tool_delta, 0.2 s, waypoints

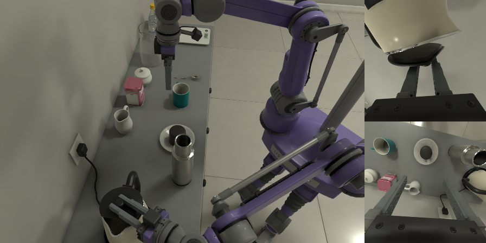R -32 574 650, -1 100 0, 0 0 -100, 80. L -156 684 270, -83 14 53, -55 -20 -81, 23. Camera 936, 2 78 63, 100 -2 0

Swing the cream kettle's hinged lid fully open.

R500500500 L495499501500503506497
